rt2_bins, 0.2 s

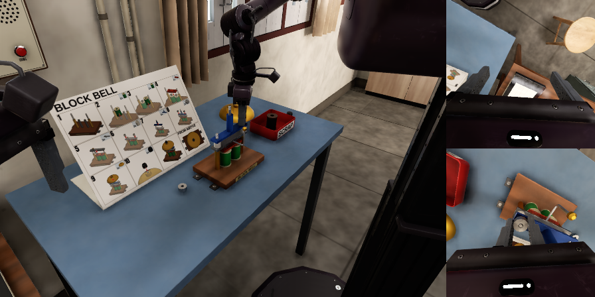R 355 -195 968, 0 0 -100, -13 99 0, 25. L 450 441 1158, 0 0 -100, 0 100 0, 110. Base. Camera 180 572 1382, 25 -79 -56, -96 -29 0

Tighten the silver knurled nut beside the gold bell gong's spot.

0 128 128 128 128 128 61 163 128 128 128 128 128 128 0 128 128 128
